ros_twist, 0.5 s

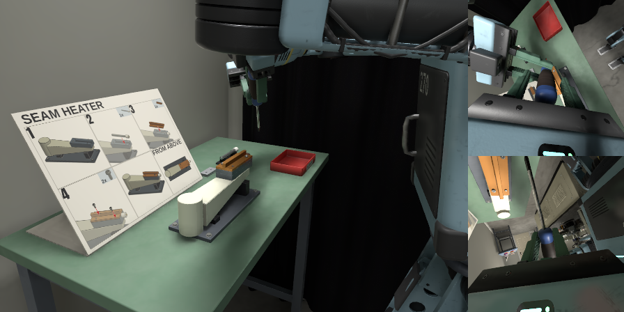R 436 -67 1118, -45 68 -58, -89 -43 18, 26. L 430 -43 1145, 11 -55 -83, -58 64 -50, 60. Base. Camera 206 681 1239, 34 -88 -33, -93 -36 1

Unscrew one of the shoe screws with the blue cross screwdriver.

right_twist: {linear: {x: 0.000, y: 0.000, z: 0.000}, angular: {x: 0.00, y: 0.00, z: 0.00}}
right_gripper: {position: 0.000}
left_twist: {linear: {x: 0.000, y: -0.001, z: -0.002}, angular: {x: 0.00, y: 0.00, z: 0.00}}
left_gripper: {position: 0.020}
cmd_vel: {linear: {x: 0.000, y: 0.000}, angular: {z: 0.000}}
